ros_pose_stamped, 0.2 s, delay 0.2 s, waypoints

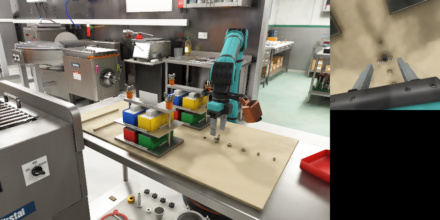R 678 7 68, 0 0 -100, -93 37 0, 61. Base. Camera 1561 106 465, -88 -32 -34, -35 94 1
pose: {position: {x: 0.6776, y: 0.0067, z: 0.0681}, orientation: {x: -0.560, y: 0.829, z: 0.000, w: 0.001}}
gripper: {position: 0.0608}
base: {forward: 0.0000, left: 0.0000, turn_left: 0.000}

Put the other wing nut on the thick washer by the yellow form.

pose: {position: {x: 0.6771, y: 0.0060, z: 0.0336}, orientation: {x: -0.574, y: 0.819, z: 0.001, w: -0.001}}
base: {forward: 0.0009, left: -0.0004, turn_left: 0.000}
